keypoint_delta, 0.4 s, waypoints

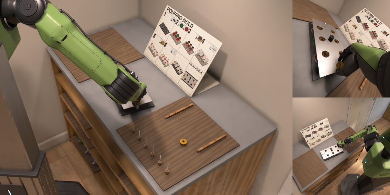R -30 1056 1080, 4 100 5, 32 -6 95, 28, tips 16 24 125, 24 67 125, 7 67 125, -10 40 66. Base. Camera 1120, 1 69 72, 100 -1 0

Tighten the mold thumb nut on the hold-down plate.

R509500509480497515492503457t503537485i498484494m499484493r500500497 B500500500
